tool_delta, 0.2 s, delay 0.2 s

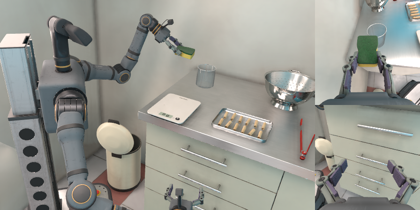R 151 824 822, 25 7 97, 96 -13 -24, 106. L 139 475 1468, 79 59 -19, -35 17 -92, 47. Camera 1543, 2 49 87, 100 -5 0

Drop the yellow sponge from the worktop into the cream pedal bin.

R500500500500500500500 L382500489503477502499
